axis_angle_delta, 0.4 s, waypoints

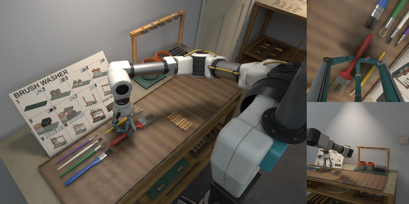R 486 30 20, 0 0 -100, 100 1 0, 9, tips 0 -19 199, 2 5 199, -7 5 198. Base. Camera -30 386 851, 49 -50 -72, -70 -71 2

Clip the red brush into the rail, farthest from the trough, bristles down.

position: 0.1 0.1 2.8; gripper: 0.0; thumb: 0.0 1.5 -0.5; index: -1.3 -1.5 -0.8; middle: 1.3 -0.9 -0.6
base: 0.0 0.0 0.0
